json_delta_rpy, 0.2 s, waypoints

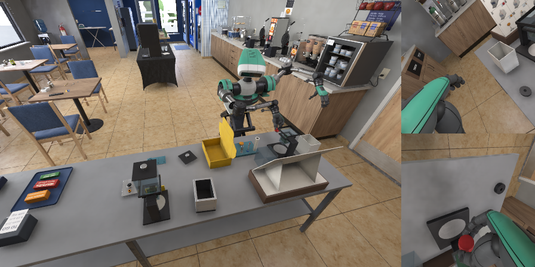R 440 131 133, 82 -39 -42, -3 71 -71, 27, tips 14 24 125, 23 65 125, 6 67 125, -10 43 56, -22 42 51. L 361 500 294, 0 0 -100, -100 0 0, 96, tips 15 26 115, 21 -118 116, 4 -119 117, -12 -120 113, -29 -116 93. Base. Camera 1391 -719 963, -77 17 -61, 22 98 -1

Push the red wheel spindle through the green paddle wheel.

{"right": {"position": {"x": 3.1, "y": -1.3, "z": -2.0}, "rotation": {"roll": 0.1, "pitch": -1.6, "yaw": 0.5}, "grip": 0.12, "thumb": {"thumb_x": 0.9, "thumb_y": 15.4, "thumb_z": -4.0}, "index": {"index_x": -0.8, "index_y": -5.5, "index_z": -1.5}, "middle": {"middle_x": -0.3, "middle_y": -9.9, "middle_z": -3.9}, "ring": {"ring_x": 0.3, "ring_y": -0.4, "ring_z": 0.3}, "little": {"little_x": 0.6, "little_y": -0.5, "little_z": 0.1}}, "left": {"position": {"x": 0.1, "y": -0.1, "z": 0.1}, "thumb": {"thumb_x": -0.1, "thumb_y": 0.9, "thumb_z": -0.2}, "ring": {"ring_x": 0.1, "ring_y": 0.7, "ring_z": 0.1}, "little": {"little_x": 0.0, "little_y": -0.2, "little_z": 0.0}}, "base": {"forward": 0.0, "left": 0.1, "turn_left": 0.0}}
